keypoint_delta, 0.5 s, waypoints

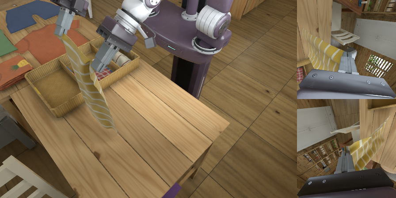R -277 373 550, -37 66 -65, 49 74 47, 2. L -138 376 402, -59 64 -48, -47 -76 -44, 2. Base. Camera 831, 0 79 61, 100 1 0

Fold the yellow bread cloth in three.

R500502500502502502498496498 L500501499502504503498497499 B500500500
